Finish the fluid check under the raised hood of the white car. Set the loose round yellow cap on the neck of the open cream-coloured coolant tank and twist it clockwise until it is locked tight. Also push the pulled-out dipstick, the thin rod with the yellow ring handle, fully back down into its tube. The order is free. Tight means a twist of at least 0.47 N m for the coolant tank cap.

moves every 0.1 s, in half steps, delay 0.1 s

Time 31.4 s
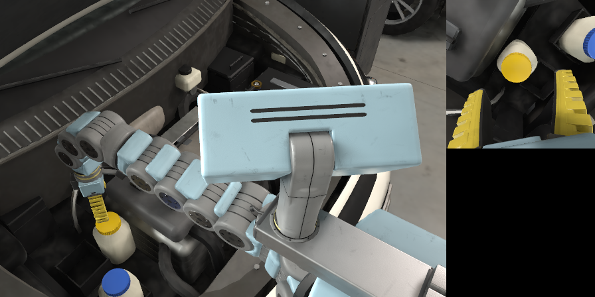C547 R416722404500600500526500404083e465651375

hold
hold
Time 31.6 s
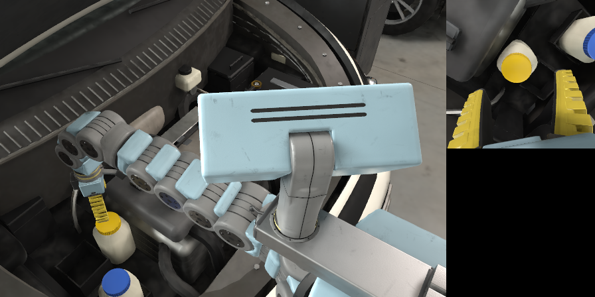C547 R416722404500600500526500403083e465651375

hold
hold
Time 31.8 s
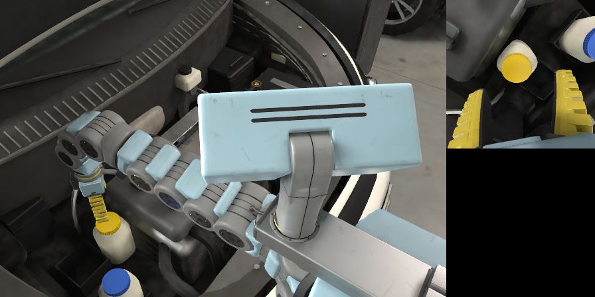C547 R416722404500600500526500404083e465651375

hold
hold
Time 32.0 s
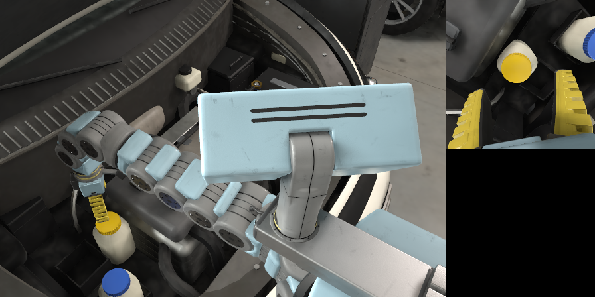C547 R416722404500600500526500404083e465651375

done
